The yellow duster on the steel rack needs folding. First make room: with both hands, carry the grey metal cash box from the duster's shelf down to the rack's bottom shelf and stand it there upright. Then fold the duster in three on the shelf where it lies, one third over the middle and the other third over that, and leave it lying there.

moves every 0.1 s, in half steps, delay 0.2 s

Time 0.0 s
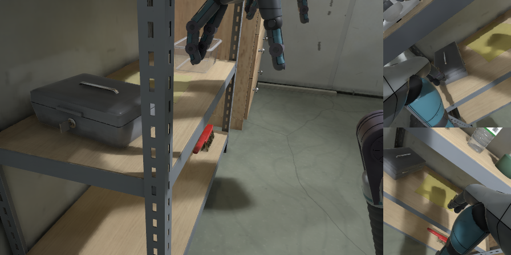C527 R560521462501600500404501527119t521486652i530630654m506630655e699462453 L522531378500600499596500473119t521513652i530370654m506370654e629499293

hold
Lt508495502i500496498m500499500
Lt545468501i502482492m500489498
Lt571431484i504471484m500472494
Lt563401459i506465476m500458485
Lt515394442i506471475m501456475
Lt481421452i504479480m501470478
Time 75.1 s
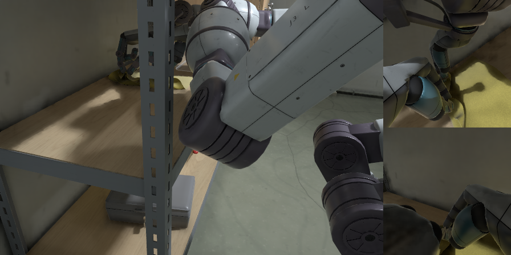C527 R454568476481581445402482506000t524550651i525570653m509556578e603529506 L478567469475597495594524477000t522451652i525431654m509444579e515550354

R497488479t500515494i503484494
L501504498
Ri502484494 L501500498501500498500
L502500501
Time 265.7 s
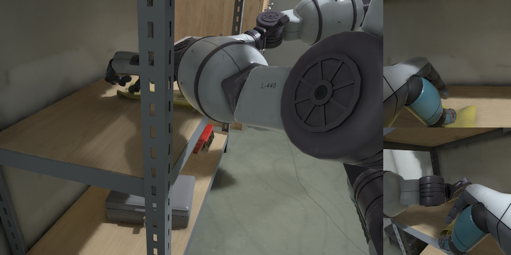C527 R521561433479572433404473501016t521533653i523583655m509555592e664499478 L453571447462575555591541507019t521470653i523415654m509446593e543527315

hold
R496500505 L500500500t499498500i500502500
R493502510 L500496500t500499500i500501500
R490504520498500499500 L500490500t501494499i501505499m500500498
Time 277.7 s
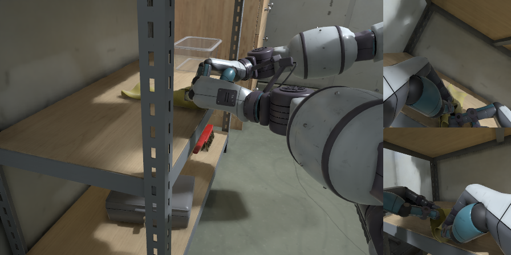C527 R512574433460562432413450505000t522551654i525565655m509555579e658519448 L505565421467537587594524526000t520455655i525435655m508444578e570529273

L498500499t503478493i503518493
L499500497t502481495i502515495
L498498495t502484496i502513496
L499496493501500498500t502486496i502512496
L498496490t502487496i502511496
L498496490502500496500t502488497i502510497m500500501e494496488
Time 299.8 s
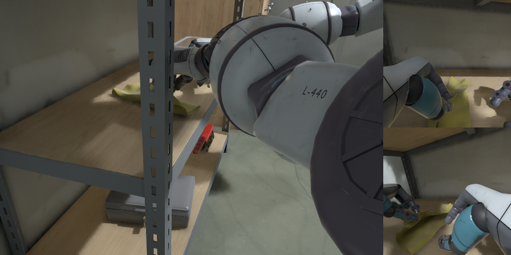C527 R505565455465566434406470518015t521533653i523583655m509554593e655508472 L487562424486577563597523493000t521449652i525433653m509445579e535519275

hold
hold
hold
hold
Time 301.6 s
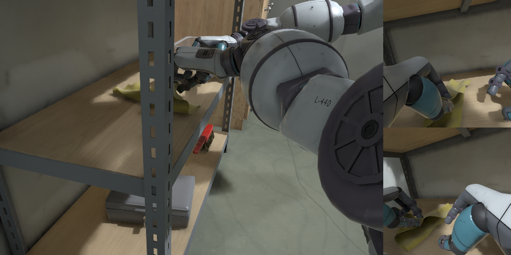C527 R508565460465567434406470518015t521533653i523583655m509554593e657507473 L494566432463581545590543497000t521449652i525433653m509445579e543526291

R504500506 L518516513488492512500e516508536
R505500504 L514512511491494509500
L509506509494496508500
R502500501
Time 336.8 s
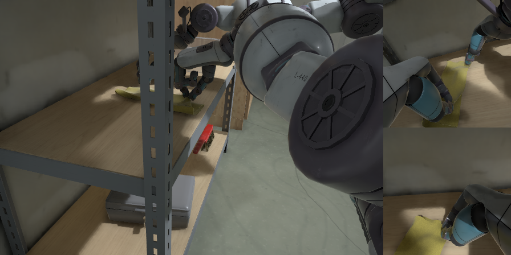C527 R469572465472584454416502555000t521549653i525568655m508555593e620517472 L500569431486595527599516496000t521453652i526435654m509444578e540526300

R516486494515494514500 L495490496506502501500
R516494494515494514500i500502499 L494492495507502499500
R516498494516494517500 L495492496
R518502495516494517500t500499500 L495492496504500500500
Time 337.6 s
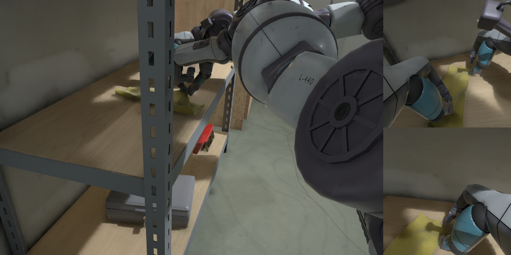C527 R475569464457585470414472543016t521532653i523584655m508555593e634517468 L498565430486593534599516496000t521453652i526435654m509444578e540525295

R505516498 L495492496
R503514499501500503500 L496494498504500500500
L498496499503500499500
R500504500
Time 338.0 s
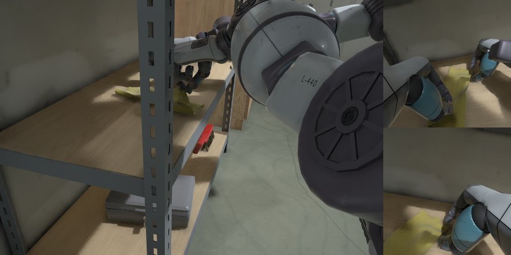C527 R476571463454585474415466540016t521532653i523584655m508555593e636517467 L497564429486592537598517495000t521453652i526435654m509444578e540525293

R499500502
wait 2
R503500499
R506500496
R511502492
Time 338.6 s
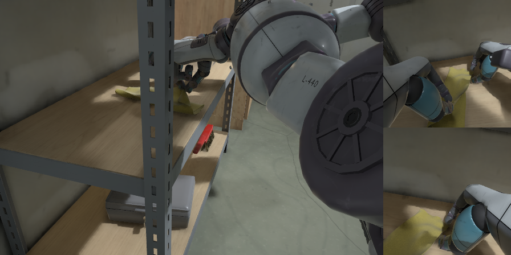C527 R476572463453584474415466540016t521532653i523584655m508555593e636518466 L497564429487592538599516495000t521453652i526435654m509444578e540525292

R512502488
R513502486
R512502484
R506502483
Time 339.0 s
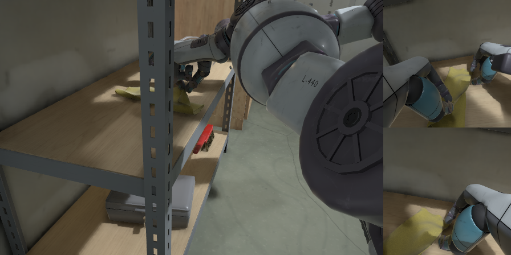C527 R478572461453584474415466540016t521532653i523584655m508555593e639518464 L497564429487592538599516495000t521453652i526435654m509444578e540525292

R497502483
R490502489
R487502494
R486500502
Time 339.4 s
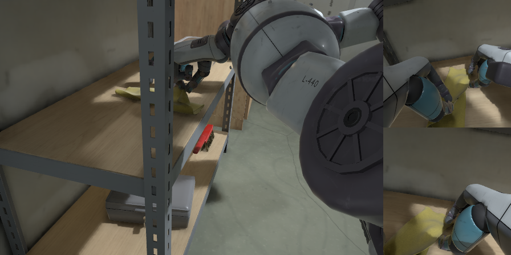C527 R479572458453584474415466540016t521532653i523584655m508555593e639520461 L497564429487592538599516495000t521453652i526435654m509444578e540525292

R483500507
R482500509
R480500510
R480500510
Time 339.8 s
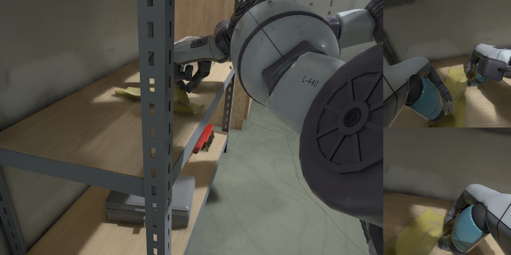C527 R476572458453584474415466541016t521532653i523584655m508555593e637520462 L497564429486592538599516495000t521453652i526435654m509444578e540525292

R481500511
R483500512
R481500511
R481500511
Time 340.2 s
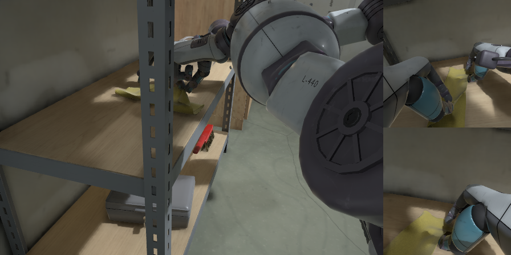C527 R472572461453584474415466540016t521532653i523584655m508555593e632520464 L497564429486592538599516495000t521453652i526435654m509444578e540525292

R482500509
R485500508
R491500505
R496500503
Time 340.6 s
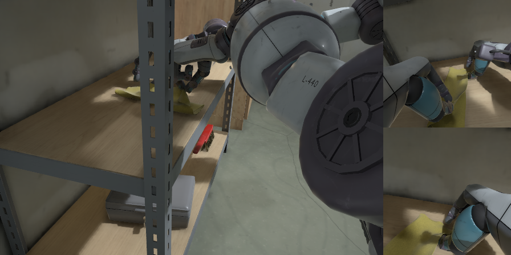C527 R468572463453584473415466540016t521532653i523584655m508555593e629519465 L497564429486592538599516495000t521453652i526435654m509444578e540525292

R497500501
hold
hold
hold
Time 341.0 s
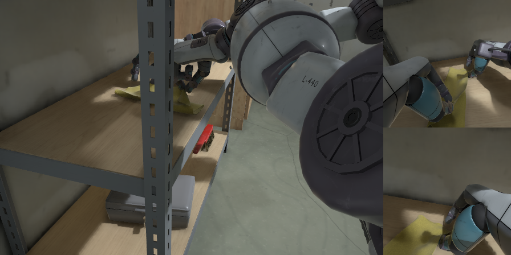C527 R467572463453584474415466540016t521532653i523584655m508555593e628519466 L497564429487592538599516495000t521453652i526435654m509444578e540525292

Rt500502500i500498500
Rt500503499i500497499
R503502499t501507499i501493499m500500497
Rt500502500i500497500m501500500
R501502498t500499500i500501500m500500501
R501502498t500504499i500496499m500499500
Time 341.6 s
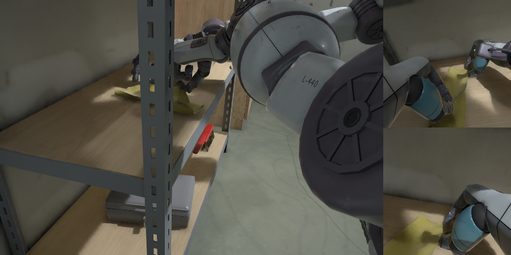C527 R467573463453584474415466540009t522537653i524578654m508555591e628519466 L497564429487592538599516495000t521453652i526435654m509444578e540525292

Rt499501500i500498500m500500501
R504502497t499502501i500498501
R504502497t499502501i500499501
Ri500496500
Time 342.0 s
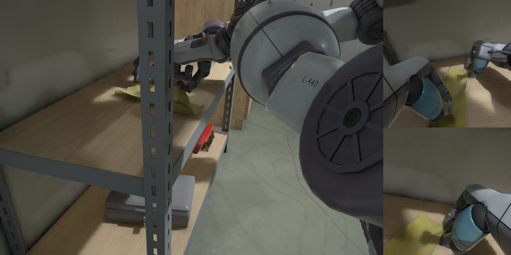C527 R468573463453584474415466540007t522538652i524577654m509554592e628520465 L497564429487592538599516495000t521453652i526435654m509444578e540525292

R501504498t500504500i500495500
R501504498t500504500i501495500
R504504497t500504500i501495500
Rt500503500i501495500
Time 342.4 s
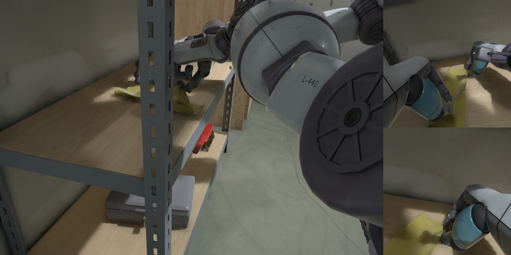C527 R468573462453584474415466540002t521542653i524573655m509555593e628520465 L497564429487592538599516495000t521453652i526435654m509444578e540525292

Rt500503500i501495500
Rt499503500i500495500
Rt499504500i500495499
Rt500504500i501494499
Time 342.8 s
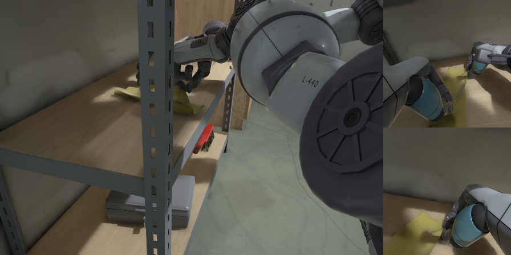C527 R468574462453584474415466540000t522546653i525567656m509555593e629520465 L497564429487592538599516495000t521453652i526435654m509444578e540525292

Rt500505500
Rt500503499i501496499
Rt500508497i501491497m500500497
Rt500510497i501489497m500499496
hold
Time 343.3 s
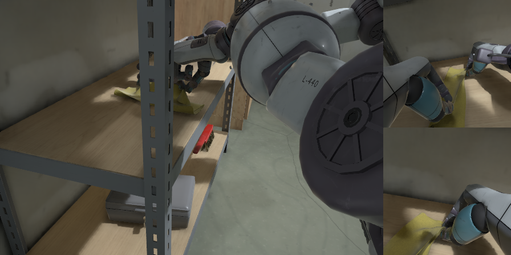C527 R468574462453584474415466540000t522547654i525567656m509555593e629520465 L497564429487592538599516495000t521453652i526435654m509444578e540525292

Rm500500496
Rm500500496
Rm500500496
Rm500500496
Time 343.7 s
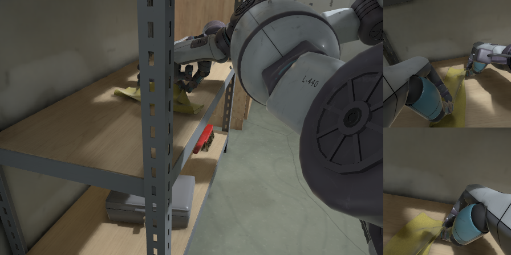C527 R468574462453584474415466540000t521548654i525567656m509554589e629520465 L497564429487592538599516495000t521453652i526435654m509444578e540525292

Rm500500496
Rm500500496
Rm500500496
Rm500501497
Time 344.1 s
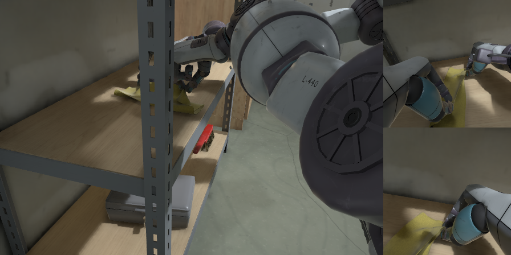C527 R468574462453584474415466540000t521548654i525567656m509554583e629520465 L497564429487592538599516495000t521453652i526435654m509444578e540525292

hold
Rm500502499
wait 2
R498498499
R495492496500498500500 L501500498
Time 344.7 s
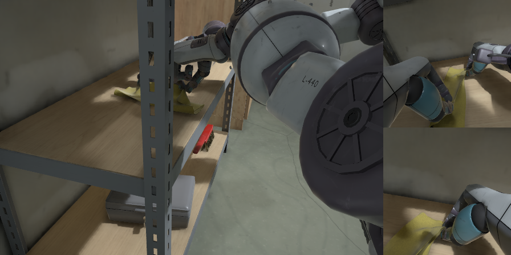C527 R468574462453584474415466540000t521548654i525567656m509556579e629520465 L497564429487592538599516495000t521453652i526435654m509444578e540525292

R494484490498498499500 L502500496503500499500e495496491
R493478488497498501500 L502500496504500500500
R492476485496498500500t501510497 L501498494504500500500
R492478485496498500500i502489497 L501498494504502500500
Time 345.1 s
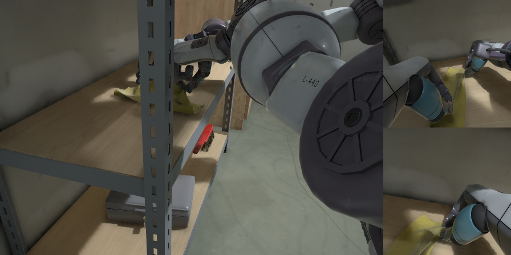C527 R467571460454584472415466540000t521548654i525567656m509556579e628519465 L497564429487591539599516496000t521453652i526435654m509444578e540524291

R490480484496498500500i502488496 L499498493507502499500
R489482481495498502500t501511496 L499498493509502500500
R487482481495498502500t501513496i502488496 L500496491508502502500
R487484481493498501500t501515496i502488496 L498496490508502502500
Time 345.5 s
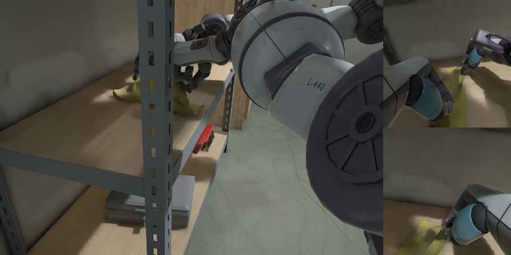C527 R466567457454583469414467540000t522546654i525564655m509556579e627519466 L497563427487589544599516495000t521453652i526435654m509444578e540524287

R485484480494498499500 L498498490509500500500
R487484481494498499500i502488496 L498498490509500500500
R486486478493498501500t501516495i502487495 L498498490508502502500
R485490480493496501500t501517495 L496498489508502502500
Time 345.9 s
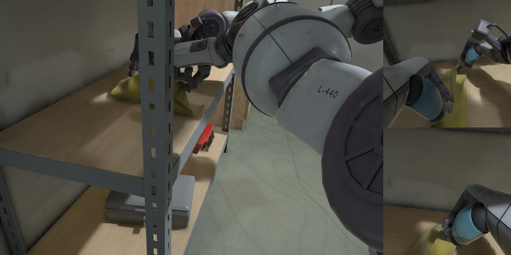C527 R463564453454582465414469540000t522546654i525564655m509556579e625519466 L497562426487587548598517496000t521453652i526435654m509444578e541524284

R485496480492496503500 L496500489511502501500
R485498480490498502500t501519494i502486495 L495500491511502501500
R487500476490498502500 L496500489511502501500e498494477
R484496479490496502500t501520494 L494500488511502501500
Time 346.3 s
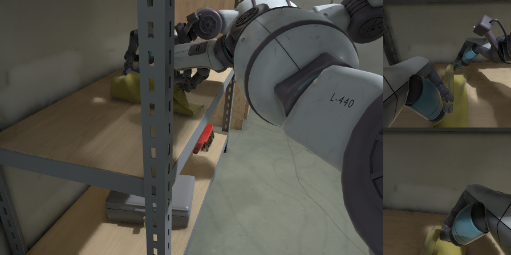C527 R460562449454579460413470540000t521545655i525563654m509556579e622519467 L496562424487583554598518496000t521453652i526435654m509444578e542523280

R488500483i503486495 L495500491508502502500
R492500489495498502500t502521493i503485494 L498500495
Ri503484494 L499500497502500501500
R498500499t502521493
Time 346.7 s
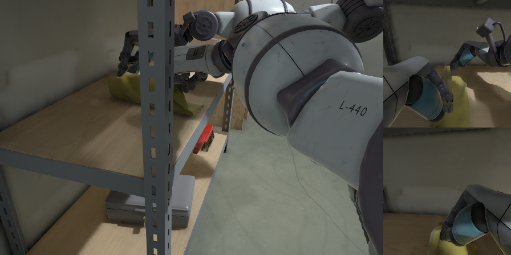C527 R458562444454576454413472540000t521546655i527563655m509556579e619519468 L495562422487580559598520495000t521452652i526435654m509444578e542522275

Ri502483493
Rt502521493i502483493
Rt501522493i501482493
hold
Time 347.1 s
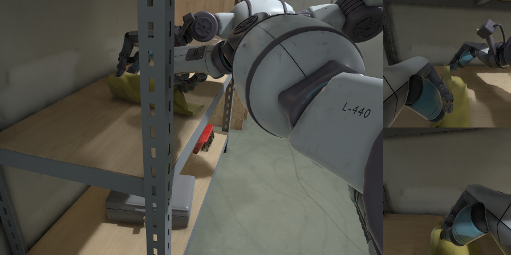C527 R457562444454576454413471540000t522547654i529563655m509556579e619519468 L495562422486579559598520496000t521452652i526435654m509444578e543522275

Rt502521493
hold
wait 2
R501500503501502498500 L503500504498500499500
R505500509503502499500 L504502506496500500500
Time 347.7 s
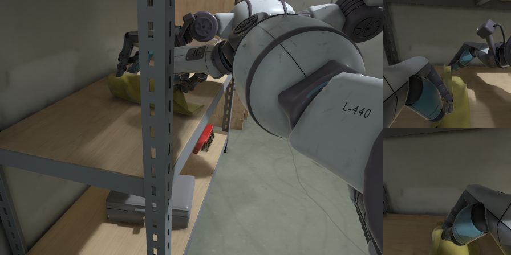C527 R457562444454576454413471540000t519547654i525563655m509556579e619519468 L495562422486579559598520496000t521452652i526435654m509444578e543522275

R508500515505502498500 L506502512491500500500
R510502520508502497500 L506504514488498501500
R510502520508504497500 L508504520487498500500
R512504521510504498500 L508506520484498501500
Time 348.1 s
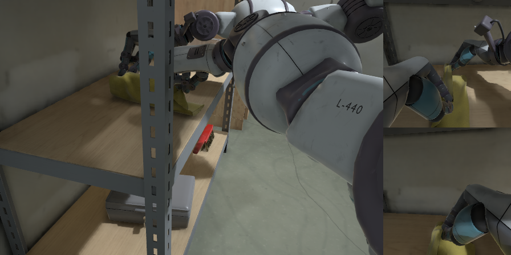C527 R459562446454578457413471540000t519547654i525563655m509556579e620519467 L496562424486582555598520495000t521452652i526435654m509444578e542523278

R510506520509504500500 L508506520484496501500
R510510520509502500500 L508508520484496501500e493506541
R511514519507502499500 L507510519484496501500
R509514518509504500500 L505512518484498501500t502487496
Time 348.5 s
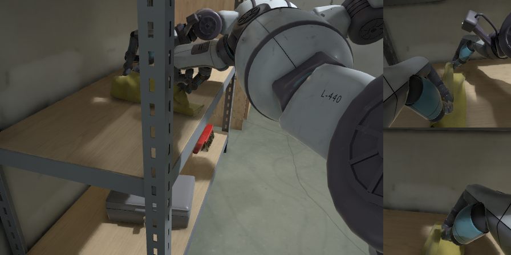C527 R461563451454581463414469540000t519547654i525563655m509556579e623520466 L498564428485588546598519495000t521452652i526435654m509444578e542525287

R508518515509504500500 L507516517484498501500
R509518513509504500500 L506516516486498502500
R507520512509504500500 L505516513487496500500
R505522507511502501500 L504518511488496501500
